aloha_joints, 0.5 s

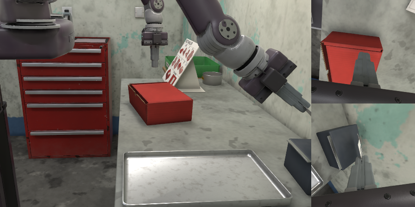R joints 34 36 54 54 -45 -22 122, 602 -483 181, 78 -20 -59, 57 -15 81, 0. L joints -2 18 58 71 18 34 -102, 450 133 147, 0 -17 -98, 100 1 0, 0. Torso joints 873. Base. Camera 176 -943 358, 24 92 -32, 97 -24 3
[-0.042, 0.307, 1.010, 1.239, 0.313, 0.601, -1.779, 0.00, 0.597, 0.632, 0.938, 0.935, -0.792, -0.391, 2.124, 0.00, 0.873, 0.000, 0.000, 0.000]

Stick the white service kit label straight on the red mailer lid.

[-0.041, 0.305, 1.011, 1.241, 0.315, 0.600, -1.781, 0.00, 0.539, 0.482, 1.049, 1.023, -0.704, -0.384, 2.037, 0.00, 0.873, 0.000, 0.000, 0.000]
